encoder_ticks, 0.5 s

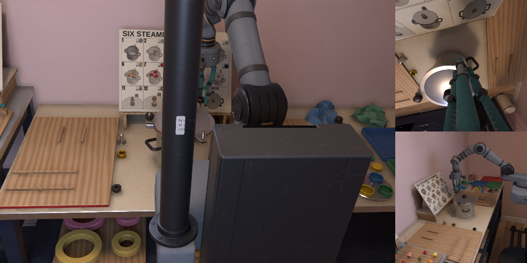R joints 15 -24 44 79 -18 66 -38, 647 31 194, 1 0 -100, 49 -87 0, 28. Torso joints 811. Base. Camera -600 219 864, 83 -12 -54, -11 -99 7
2217,1772,2552,2950,1844,2795,1617,28,811,0,0,2048

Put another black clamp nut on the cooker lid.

2220,1769,2557,2959,1851,2777,1622,23,811,0,0,2048
